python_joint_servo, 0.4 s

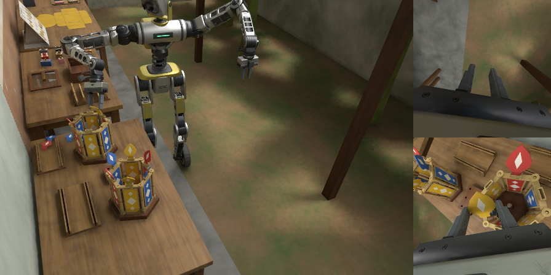R joints 65 83 -65 111 58 -66 -103, 485 -445 304, 57 -21 -80, -62 -74 -25, 53. L joints -34 133 16 91 127 -67 17, 452 393 340, 1 0 -100, -7 100 0, 30. Torso joints 470. Base. Camera 1920 -434 1233, -72 30 -63, 34 94 5
right.servo_j([1.128, 1.452, -1.139, 1.936, 1.016, -1.155, -1.791])
right.gripper.move(0.053)
left.servo_j([-0.593, 2.326, 0.280, 1.584, 2.220, -1.177, 0.289])
left.gripper.move(0.030)
torso.move(0.470)
base.move(0.000, 0.000, 0.000)

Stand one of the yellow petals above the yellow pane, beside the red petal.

right.servo_j([1.103, 1.447, -1.154, 1.831, 1.007, -0.966, -2.118])
right.gripper.move(0.048)
